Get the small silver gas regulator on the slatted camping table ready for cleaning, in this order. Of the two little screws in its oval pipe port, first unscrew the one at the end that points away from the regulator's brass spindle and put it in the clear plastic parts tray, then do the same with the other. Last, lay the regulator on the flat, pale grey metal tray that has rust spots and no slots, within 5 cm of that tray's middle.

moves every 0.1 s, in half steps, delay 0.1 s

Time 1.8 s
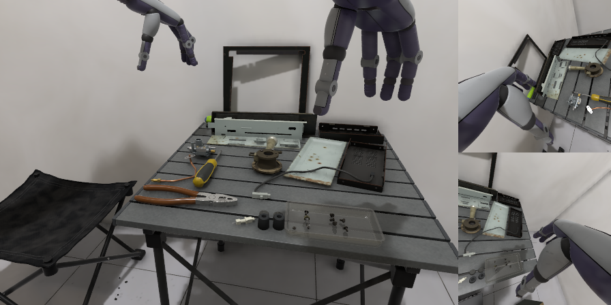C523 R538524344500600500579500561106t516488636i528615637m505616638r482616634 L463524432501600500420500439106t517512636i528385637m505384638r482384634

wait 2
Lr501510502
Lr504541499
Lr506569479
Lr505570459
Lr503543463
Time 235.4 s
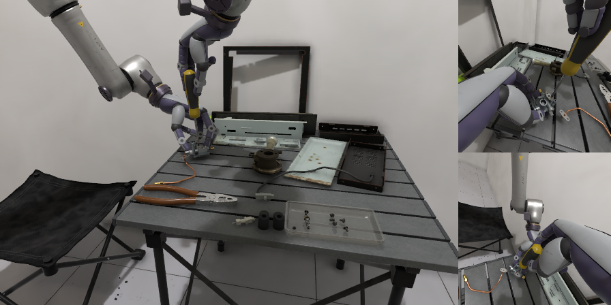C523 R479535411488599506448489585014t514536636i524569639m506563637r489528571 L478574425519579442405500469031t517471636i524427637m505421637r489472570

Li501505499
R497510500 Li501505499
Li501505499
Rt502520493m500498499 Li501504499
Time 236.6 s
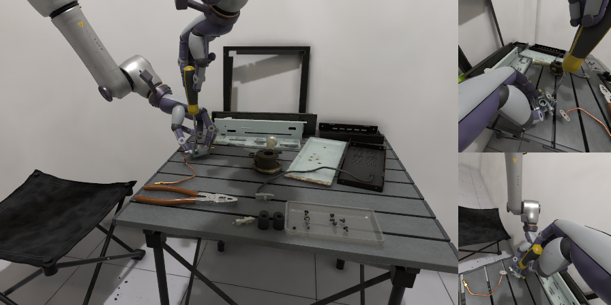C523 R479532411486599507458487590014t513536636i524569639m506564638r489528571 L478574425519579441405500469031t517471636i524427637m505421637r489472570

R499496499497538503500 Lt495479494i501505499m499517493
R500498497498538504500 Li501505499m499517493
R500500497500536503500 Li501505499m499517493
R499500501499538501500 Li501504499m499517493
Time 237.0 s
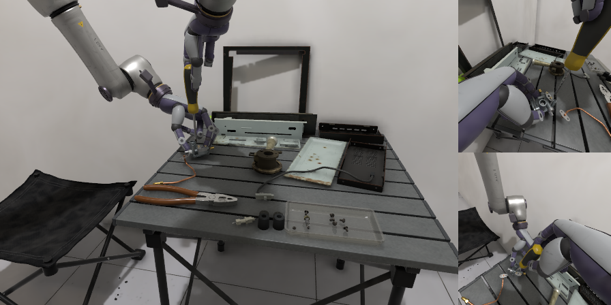C523 R480532410486598511485486598014t513536636i524569639m505564638r489528571 L478574425519579441405500469031t517471636i524427637m505422637r489472570

R497498500500544503500 Li501504499m499517494
R499498499501550504500 Li501504499m499517494
R500498503498552504500 Li501504499
R497498503498556504500 Li501504499m499517493
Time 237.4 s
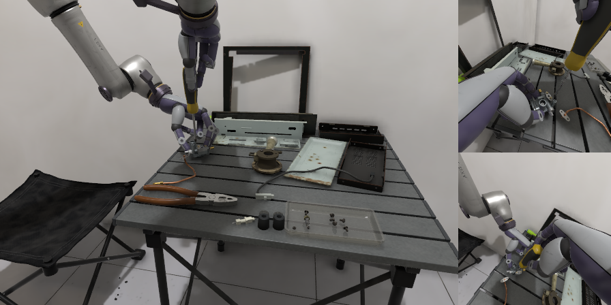C523 R480532410487598516520486597014t513536636i524569639m506564638r489528571 L478574425519579441405500469031t517471636i524427637m506422637r489472570

R496500501500562506500 Li501504499m499517493
R496500501500568506500 Lt496479494i501504499m499517493
R499500501501572507500 Li501505499m499517493
R499498501501578507500 Li501505499m499518493
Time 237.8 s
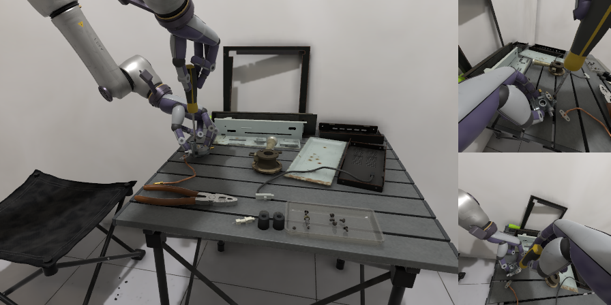C523 R479532410491597522563489577014t513536636i524569639m505564638r489528571 L478574425519579441405500469031t517471636i524427637m506422637r489472570

R499500501500582508500 Lt496478493i501505499m499518493
R496500501500588508500 Li501505499m499518493
R497500500501596510500 Li501505499m499518493
R498498504499604511500 Li501505499m499518493
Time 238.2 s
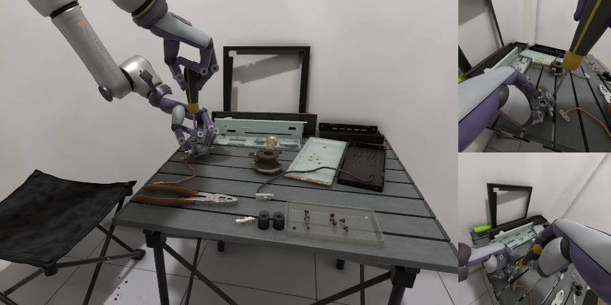C523 R479532410500597525597494523014t513536636i524569639m506564638r489528571 L478574425519579441405500469031t517471636i524427637m505422637r489472570

R498498504499606511500 Li501505499m499518493
R496500504501608513500 Li501505499m499518493
R494500503502608511500 Li501505499m499518493
R497500503501590510500t505520494m500496499 Li501505499m499518493
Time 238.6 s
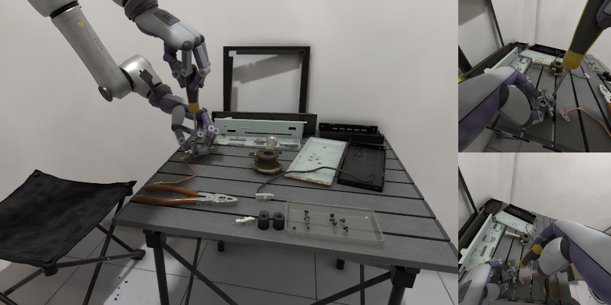C523 R478532410511597521584503445014t513536636i524569639m505564638r489528571 L478574425519579441405500469030t517471636i524427637m506422637r489472570

R499500501501558507500 Li501505499m499518493
R503504500501530504500 Li501505499m499518493
R504508502 Li501505499m499518493
R504510502500502500500t503518494i499483494m500497499 Li501505499m499518493
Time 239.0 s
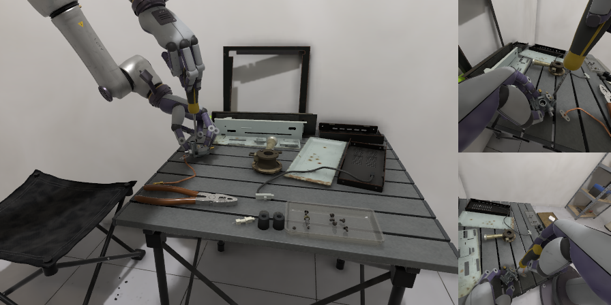C523 R478532410513598517557506418014t514536636i524569639m505564638r489528571 L478574425519579441405500469030t517471636i524427637m506422637r489472570

R501510501t503517494 Li501504499m499517493
R500506500t503516495i499484495m500498499 Li501504499m499517493
Ri499483494 Li501504499m499517493
R501500501 Li501505499m499518493
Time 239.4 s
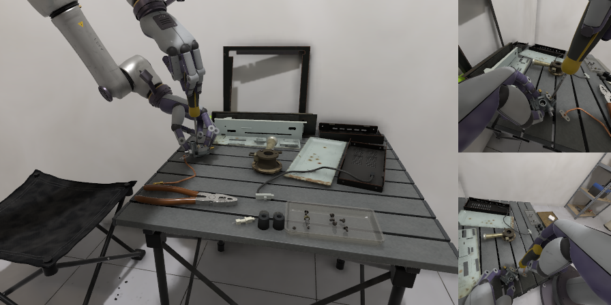C523 R478534410514598517556506418014t514536636i524569639m505564638r489528571 L478574425519579441405500469031t517471636i524427637m506421637r489472570

Lt497478493i501505499m499518493
Li501505499m499518493
R497500500501506499500 Li501505499m499518493
R496496501501512499500 Li501505499m499518493
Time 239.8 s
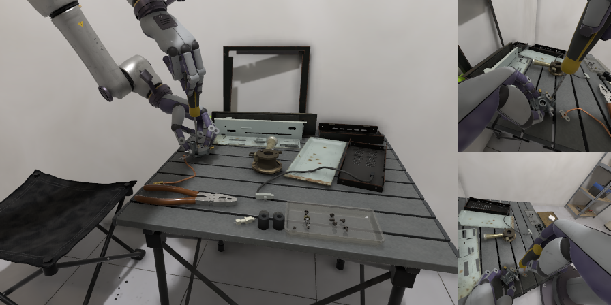C523 R478534410514598517556506417014t514535636i524569639m505564638r489528571 L478574425519579441405500469030t517471636i524427637m506422637r489472570

R498496504500512500500 Li501505499m499518493
Li501505499m499518493
R500500500500502500500 Li501505499m499518493
Li501505499m499518493
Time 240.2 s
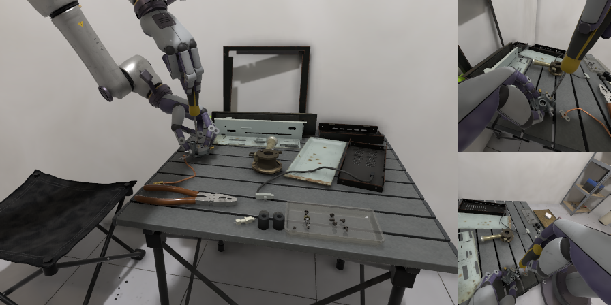C523 R478534410515598516550506414014t514535636i524569639m506564638r489528571 L478574425519579441405500469030t517471636i524427637m505422637r489472570

Li501505499m499518493
Li501505499m499518493
Li501505499m499518493
R501502499 Lt497478494i501505499m499518493
R503504500 Li501505499m499518493
R503506500 Li501505499m499518493
R501510499 Li501504499m499517493
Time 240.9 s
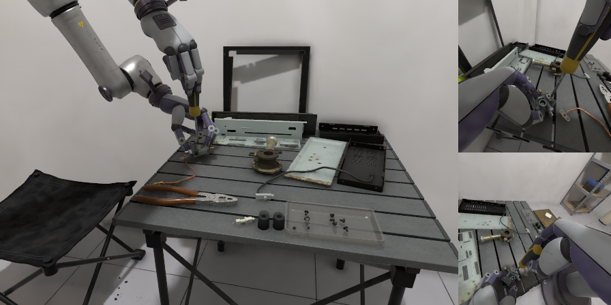C523 R478534410515597516550506414014t514535636i524569639m505564638r489528571 L478574425519579441405500469031t517471636i524427637m505422637r489472570

R500508500 Lt497479494i501504500m499517494
Li501504499m499517494
Rt503517495i499483494 Lt496480494i501504499m499517494
Lt496481495i501504499m499516494
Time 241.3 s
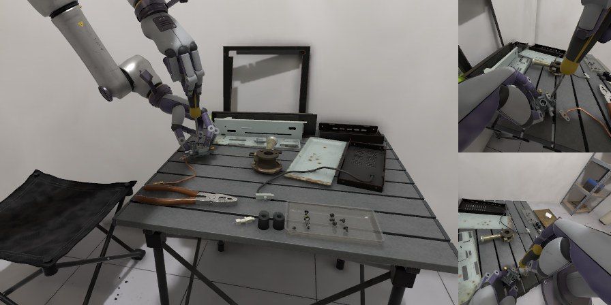C523 R478535410515597516550506414014t514535636i524569638m505563638r489528571 L478574425519579441405500469031t517471636i524427637m505421637r489472570

Lt496482495i501503499m499516494
R499506501499490499500 Li501503499m499516494
R499506499499472496500 Li501503500
R502506496500448494500 Lt496481494i501504499m499516494
R503506497499426493500 Lt496480494i501504499m499517494
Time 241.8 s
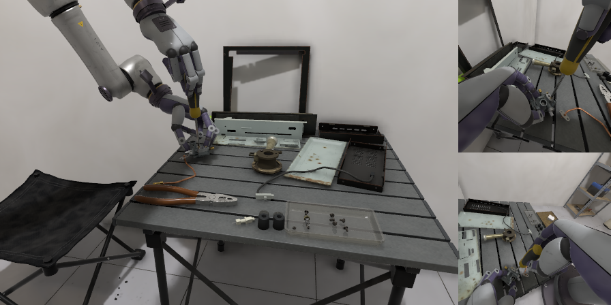C523 R478535410516597517558505419014t514535636i524569638m506563637r489528571 L478574425519579441405500469031t517471636i524427637m506421637r489472570

R501504499496412490500t503518494 Li501504499m499517494
R504504499496406490500 Li501504499m499517494
R503506500496404490500 Lt496479494i501505499m499517494
R503506500496404490500t503519494i499482493 Li501505499m499517494
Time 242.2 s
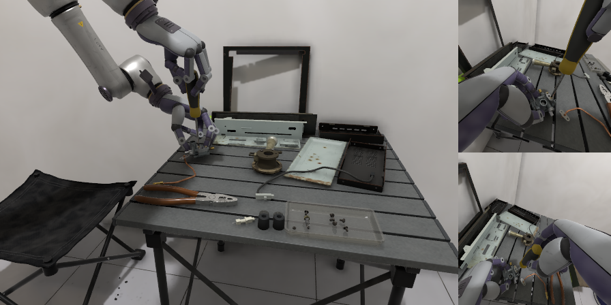C523 R479535410509597524595499468014t514535636i524569638m506563637r489528571 L478574425519579441405500469031t517471636i524427637m506421637r489472570

R501504499498402489500 Li501505499m499517493
R501504499498404489500t503520494i499481493m500498499 Li501505499
R500506500498404489500t503520493m500497499 Li501505499m499517494
R504506502498408491500t503521493 Li501505499m499517494
